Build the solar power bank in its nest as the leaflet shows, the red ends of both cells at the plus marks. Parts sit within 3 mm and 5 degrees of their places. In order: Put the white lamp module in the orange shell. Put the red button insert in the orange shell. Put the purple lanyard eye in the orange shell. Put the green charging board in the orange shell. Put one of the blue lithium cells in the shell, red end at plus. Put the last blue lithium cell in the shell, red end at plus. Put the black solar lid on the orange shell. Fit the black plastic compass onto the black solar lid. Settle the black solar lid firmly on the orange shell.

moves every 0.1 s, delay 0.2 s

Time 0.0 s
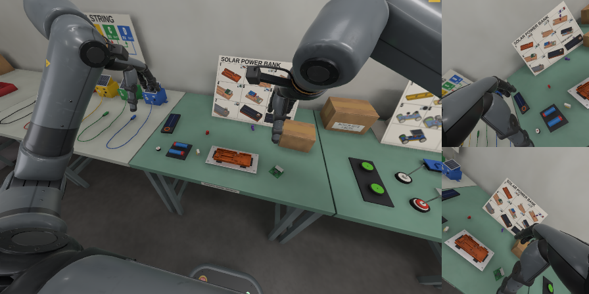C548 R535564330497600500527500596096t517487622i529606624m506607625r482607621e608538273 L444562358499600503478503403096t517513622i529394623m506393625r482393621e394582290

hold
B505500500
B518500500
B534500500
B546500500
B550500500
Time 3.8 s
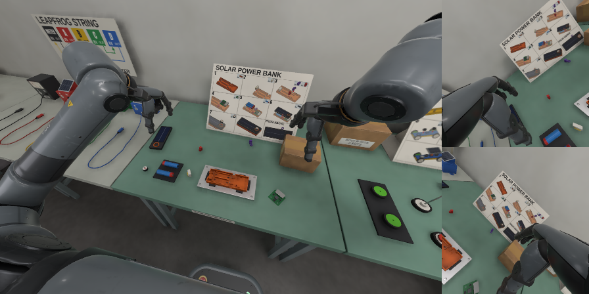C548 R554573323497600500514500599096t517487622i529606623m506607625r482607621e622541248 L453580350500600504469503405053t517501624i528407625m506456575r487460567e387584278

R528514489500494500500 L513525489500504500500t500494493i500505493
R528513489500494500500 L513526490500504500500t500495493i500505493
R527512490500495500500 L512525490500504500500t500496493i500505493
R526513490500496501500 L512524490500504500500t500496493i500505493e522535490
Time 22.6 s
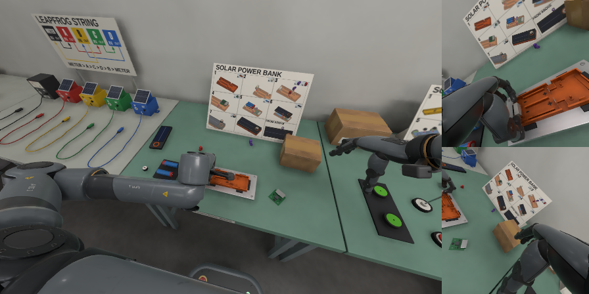C548 R586588311497600499493500600096t517487622i529606623m506607625r482607621e619532202 L490626331498600503495503400016t517476608i526432609m506456566r487459559e395580293

L500498500
L500497500
L500495500m500500504r500501504
L500493500m500500506r500501505
L500493500m500500506r500501506
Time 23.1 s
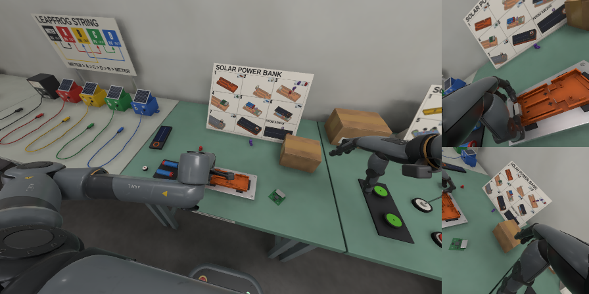C548 R586588311497600499493500600096t517487622i529606623m506607625r482607621e619532202 L490626331498600503495503400016t517476608i526432609m506456566r487459559e395580293

L500494500m500500505r500500504
L500496500r500500503
L500497500
hold
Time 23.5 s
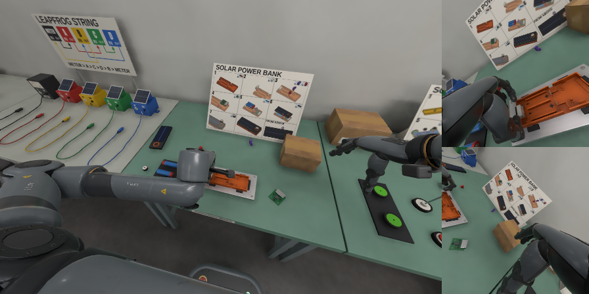C548 R586588311497600499493500600096t517487622i529606623m506607625r482607621e619532202 L491623331499600503495503400016t517476608i526431609m506456572r487460564e395579294

hold
hold
L500500501500501500500e499503497
L499499502500503500500
L499497504500507500500e494499494
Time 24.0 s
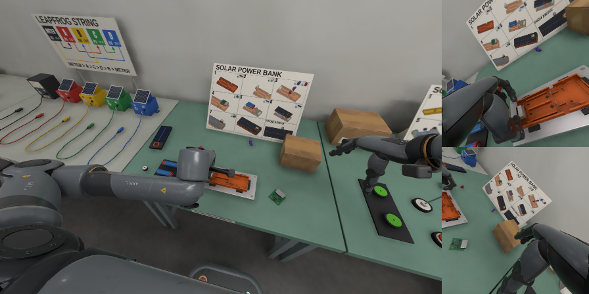C548 R586588311497600499493500600096t517487622i529606623m506607625r482607621e619532202 L491622331498600503495503400016t517476608i526431609m506456574r487460566e395579294

L499495506500510500500
L498494508500513500500
L498493510500515500500t501497500i500503500
L498495511500517499500t501498500i500501500
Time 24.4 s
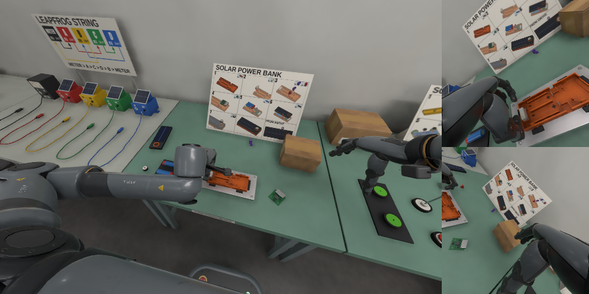C548 R586588311497600499493500600096t517487622i529606623m506607625r482607621e619532202 L490621332499600503486503401016t517476608i526431609m506456574r487460567e393579292

L498497512500517499500t501496499i500503499m500500498r500500498
L497499512500517500500t500497500i500503500m500500501r500500501
L497499513500517500500t500500499i500502500m500500501r500499500
L496500514500517500500t500501500r500500501
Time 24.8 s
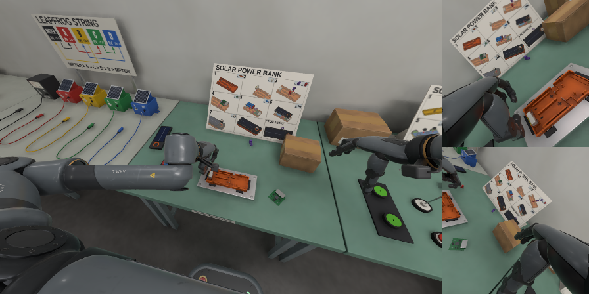C548 R586588311497600499493500600096t517487622i529606623m506607625r482607621e619532202 L490619335500600503465503406013t518474608i526433609m506456574r487460566e388571290

L496500514500517499500i500501500
L496500514500517499500t500498500i500503499m500500498r500500499
L496500514500517500500t499500500i500501500m500500499r500501500
L495500514500517500500t500497499i500502499r500500499
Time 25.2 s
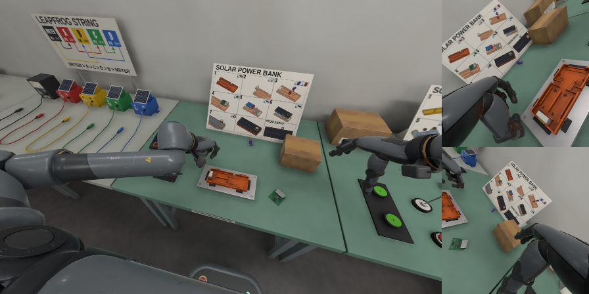C548 R586588311497600499493500600096t517487622i529606623m506607625r482607621e619532202 L488619340500600503442503419011t518473607i526435609m506456575r487460567e386565288

L495500515500517500500t500499501i500499501m500500501r500500501
L495501515500516500500
L495501515500516500500
L494501514500517500500i500499500
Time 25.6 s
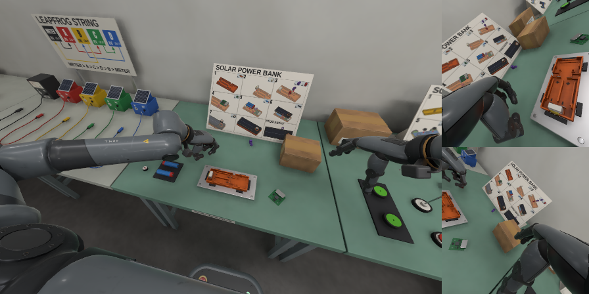C548 R586588311497600499493500600096t517487622i529606623m506607625r482607621e619532202 L486619346501600503421503439008t517471607i525438608m506456574r487460566e386560289

L495500514500517500500
L495500514500517500500
L496500513500517500500
L496500512500517500500
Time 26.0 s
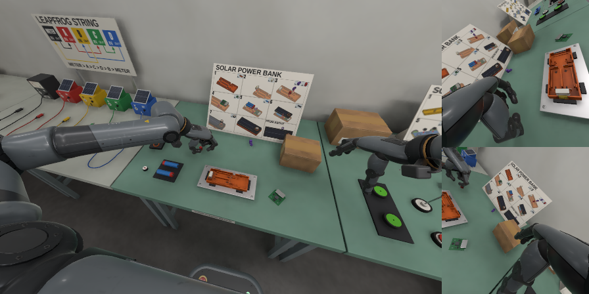C548 R586588311497600499493500600096t517487622i529606623m506607625r482607621e619532202 L483620352502600503408503460009t517471608i526436609m506456575r487460567e388558293

L496501512500517500500
L496501512500518500500
L496502511500518500500
L497502510500517500500
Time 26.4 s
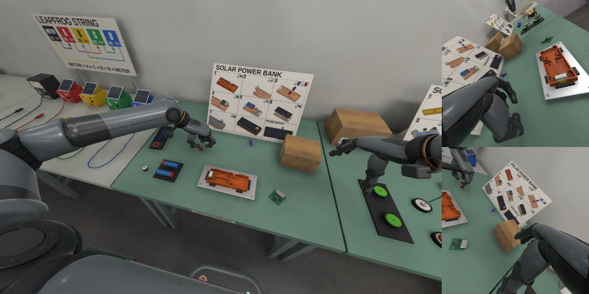C548 R586588311497600499493500600096t517487622i529606623m506607625r482607621e619532202 L481620356503600502402503481009t517471608i526436609m506456575r487460567e392560297

L497504509500517500500
L498508507500517500500
L498510507500516500500
L498510506500514500500
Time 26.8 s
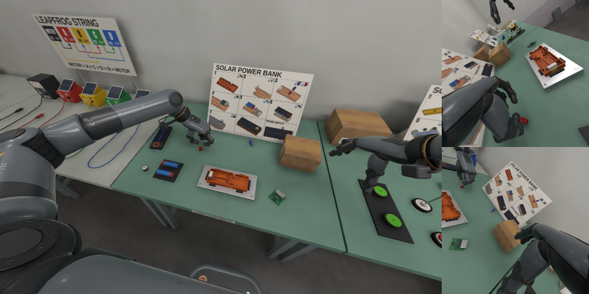C548 R586588311497600499493500600096t517487622i529606623m506607625r482607621e619532202 L479621361504600501400503508009t517471608i526436609m506456575r487460567e398564302

L498509504500511500500
L499506502500507501500
L500503501500504501500
L500502501
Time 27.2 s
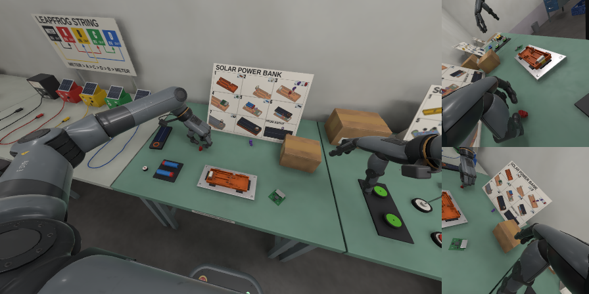C548 R586588311497600499493500600096t517487622i529606623m506607625r482607621e619532202 L477625363504600500405504530009t517471608i526436609m506456575r487460567e404568306

L499501501500501500500
Le499496501
hold
hold
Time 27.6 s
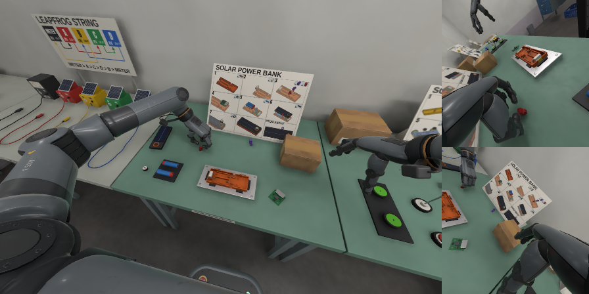C548 R586588311497600499493500600096t517487622i529606623m506607625r482607621e619532202 L476627364504600500407504536009t517471608i526436609m506456575r487460567e406568307

hold
L500501500
L500503500
L500504499500499500500
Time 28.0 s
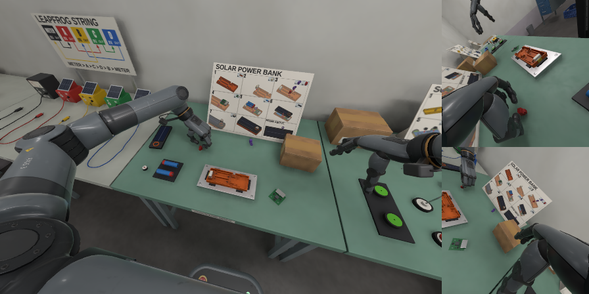C548 R586588311497600499493500600096t517487622i529606623m506607625r482607621e619532202 L476626364504600500407504536009t517471608i526436609m506456575r487460567e405566308

L500505499
L500506500
L500506500
L501506500500499500500
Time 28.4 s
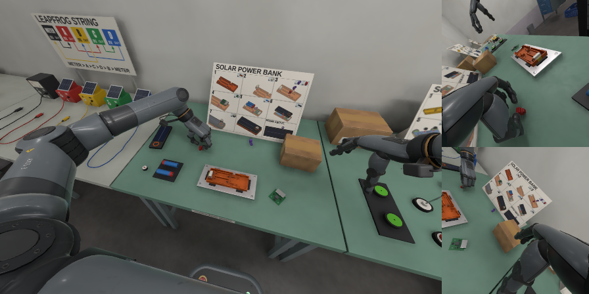C548 R586588311497600499493500600096t517487622i529606623m506607625r482607621e619532202 L476627364504600500406503535009t517471608i526436609m506456575r487460567e405567307

L501505500
L500504499
hold
L500501500
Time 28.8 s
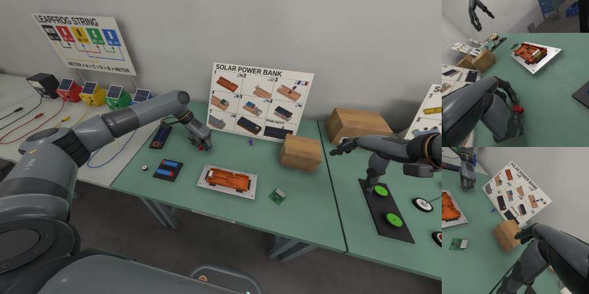C548 R586588311497600499493500600096t517487622i529606623m506607625r482607621e619532202 L477630364504600500406503534009t517471608i526436609m506456575r487460567e406568307

hold
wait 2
Lt500495499i500505500
hold
Lt500496500i500505500
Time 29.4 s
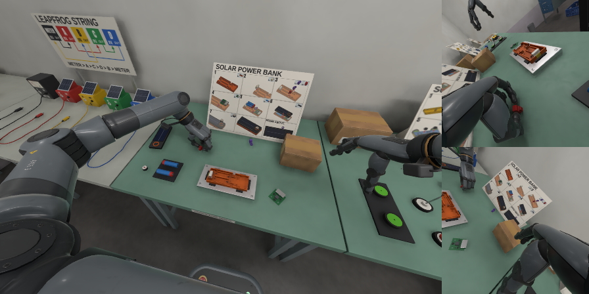C548 R586588311497600499493500600096t517487622i529606623m506607625r482607621e619532202 L477631364504600500406503534009t517471608i526436609m506456575r487460567e406568307

Lt500498500i500505500
Li500505500
Lt500502499i500501499
Lt500499498i500502498m500500499r500500499
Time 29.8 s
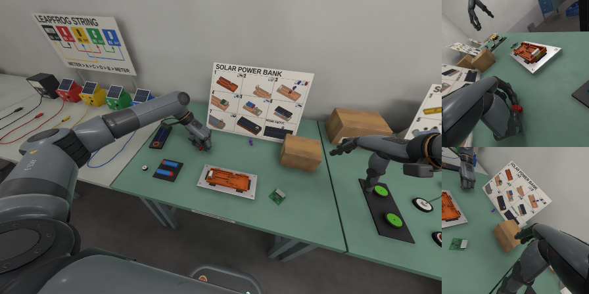C548 R586588311497600499493500600096t517487622i529606623m506607625r482607621e619532202 L477630364504600500406503534001t517467608i525442609m506456575r487460567e406568307

Lt501496497i500503497m500500497r500500497
Lt501496498
Lt501495499i500505498m500500497r500500497
Lm500500497r500500497
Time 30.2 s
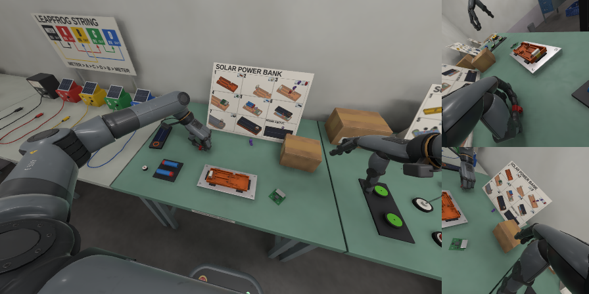C548 R586588311497600499493500600096t517487622i529606623m506607625r482607621e619532202 L477631364504600500406503534001t517467606i525443608m506456574r487460566e406568307

Lm500500497r500500497
Lm500500497r500500497
L500498500m500500497r500500497
L500495500
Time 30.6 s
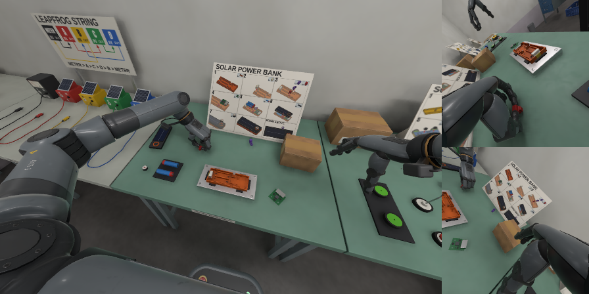C548 R586588311497600499493500600096t517487622i529606623m506607625r482607621e619532202 L477631364504600500406503534001t517467607i525443609m506456570r487460562e406568307

L500491499m500500497r500499497
L501488498
L503485495500499500500
L506484489500498500500m500499498r500499499
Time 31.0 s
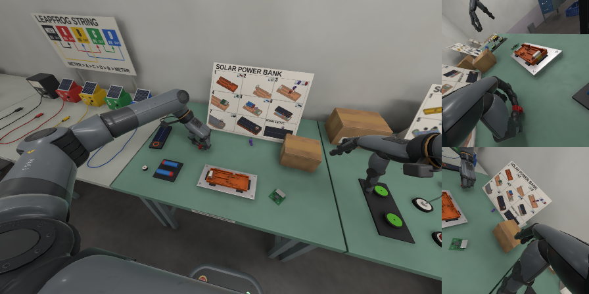C548 R586588311497600499493500600096t517487622i529606623m506607625r482607621e619532202 L477628364504600500406503534001t517467607i525443609m506456566r487459558e405568307

L511486482500496500500
L516488476500494500500
L518490472500494500500
L518493472500493500500
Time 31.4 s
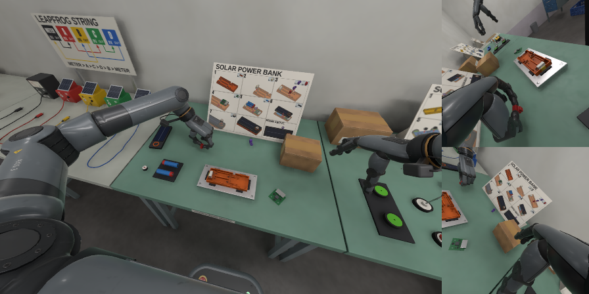C548 R586588311497600499493500600096t517487622i529606623m506607625r482607621e619532202 L480622359504600500405503531001t517467607i525443609m506455564r487458557e402565305

L517496473500493500500
L517499474499493499500e493494494
L517500474499494499500
L518501474500494500500
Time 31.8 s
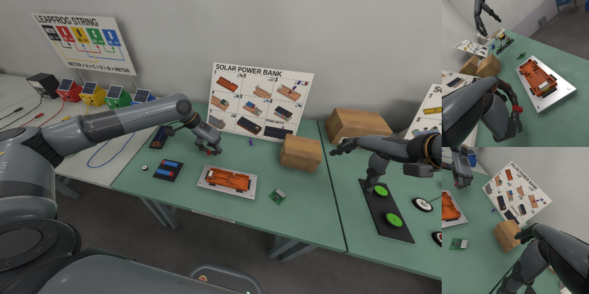C548 R586588311497600499493500600096t517487622i529606623m506607625r482607621e619532202 L488619347503600501402503521001t517467607i525443609m506455563r487458557e397563302

L518501473500493500500
L518500473500493499500
L517500474500494499500
L517499475500494500500
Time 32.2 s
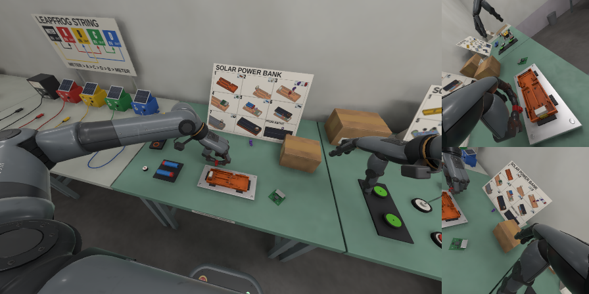C548 R586589311497600499493500600096t517487622i529606623m506607625r482607621e619532202 L497620334503600501401503510001t517467607i525443609m506455563r487458557e395562300

L517500476500494500500
L516501477500494500500
L513504480500495500500
L510508484500496500500
